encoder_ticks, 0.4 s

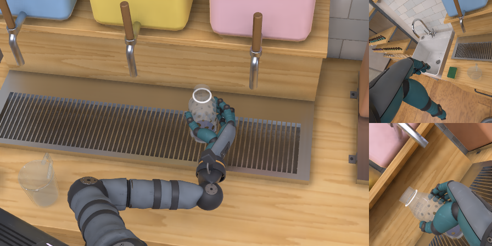R joints 65 3 116 109 35 -79 -13, 379 -557 143, 100 -8 0, -8 -100 0, 58, tips 15 12 124, 21 84 125, 4 84 125, -12 84 122, -27 87 109. L joints 145 8 -86 72 -74 101 -113, 382 -36 461, 0 0 -100, -100 0 0, 96, tips 15 12 123, 21 -106 124, 4 -106 125, -13 -107 122, -28 -104 102. Torso joints 779. Camera -339 -81 1257, 51 -30 -80, -57 -82 -5
2790,2078,3366,3283,2442,1144,1897,58,15,12,124,21,84,125,4,84,125,-12,84,122,-27,87,109,3702,2137,1068,2868,1201,3202,758,96,15,12,123,21,-106,124,4,-106,125,-13,-107,122,-28,-104,102,779

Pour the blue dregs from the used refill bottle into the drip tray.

2793,2076,3365,3281,2441,1153,1894,43,16,29,122,21,75,124,5,79,125,-12,82,122,-27,87,109,3702,2137,1068,2868,1201,3202,758,96,15,12,123,21,-106,124,4,-106,125,-13,-107,122,-28,-104,102,779
